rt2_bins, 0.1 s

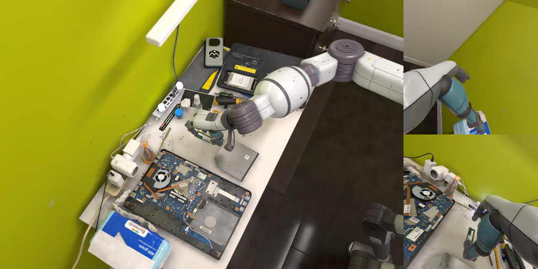R 870 62 818, 10 0 -100, 100 0 10, 38, tips 21 18 144, 22 98 145, 8 54 93. L 630 605 1034, 95 -23 -22, -20 -97 12, 119, tips 21 13 152, 30 -130 154, 6 -130 154. Camera 555 599 1948, 25 -42 -87, -88 -48 -2

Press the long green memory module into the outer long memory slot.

0 132 121 126 128 132 128 172 129 128 129 128 128 128 128 128 128 128 128 128 128 128 128 0 128 128 128 128 128 128 128 128 128
